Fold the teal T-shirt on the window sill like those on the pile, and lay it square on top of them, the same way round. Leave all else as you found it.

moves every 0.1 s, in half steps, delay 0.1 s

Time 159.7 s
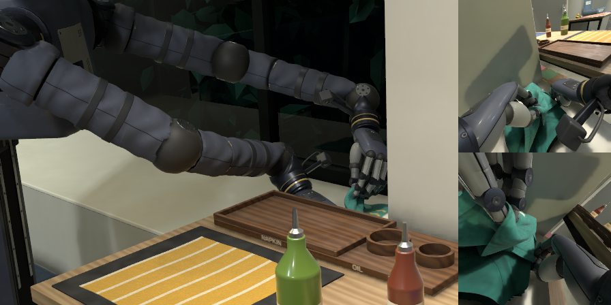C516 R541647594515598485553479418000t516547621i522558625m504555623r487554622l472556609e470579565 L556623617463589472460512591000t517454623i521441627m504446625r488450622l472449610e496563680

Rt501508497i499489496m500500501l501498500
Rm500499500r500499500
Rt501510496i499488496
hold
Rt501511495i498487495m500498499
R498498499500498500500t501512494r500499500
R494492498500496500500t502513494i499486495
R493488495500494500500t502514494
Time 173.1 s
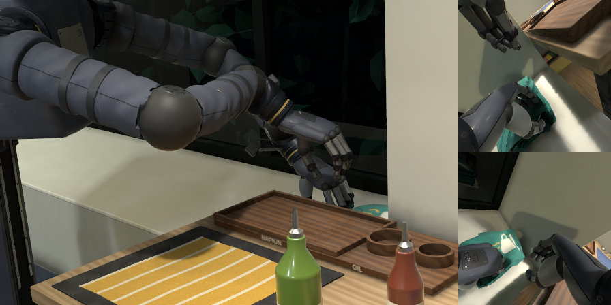C516 R539603590518598503595483474024t515527624i521567625m504566625r487567622l472569609e474557520 L538636610508599489438514577036t515479624i521427625m504428625r488428622l472425609e489563702

L503476503498500499500
L505468508
L509464512496502499500
L511464517
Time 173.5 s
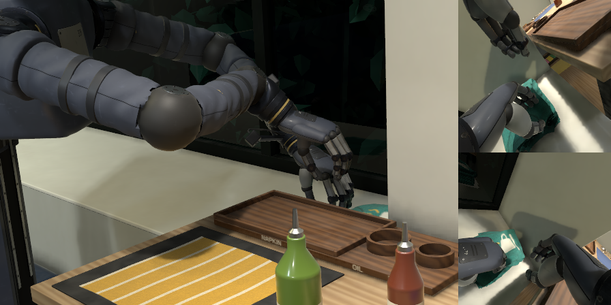C516 R539603590518598503595483474024t515527624i521567625m504566625r487567622l472569609e474557520 L539630611509599487438515577036t515479624i521427625m504428625r488428622l472425609e489560704

L518466521496500499500
L524468528496500499500
L528472529496502499500
L531474533496502501500
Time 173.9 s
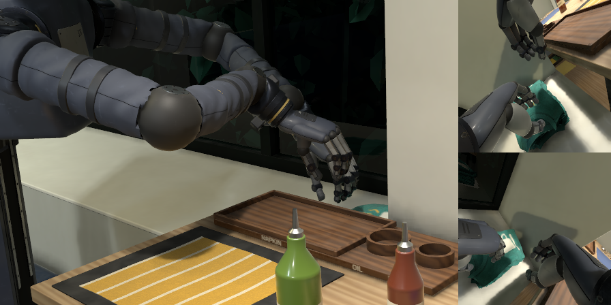C516 R539603590518598503595483474024t515527624i521567625m504566625r487567622l472569609e474557520 L543623616510598485439518577036t515479624i521427625m504428625r488428622l472425609e488555709

L531474533496500501500e505460510
L531472531496500499500e503462510
L532472529496502499500
L533474527496502499500
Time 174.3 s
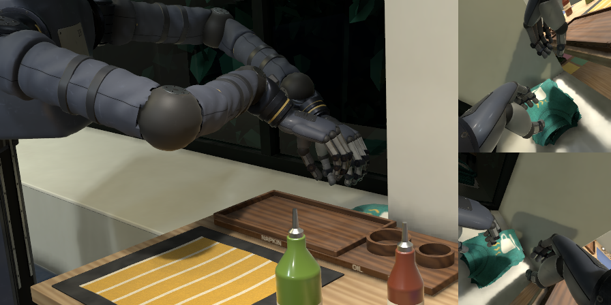C516 R539603590518598503595483474024t515527624i521567625m504566625r487567622l472569609e474556520 L550618623510598481440521577036t515479624i521427625m504428625r488428622l472425609e489547711

R500500500 L531476526496500499500
L528478523
L523482519498500499500
L517486513498502499500
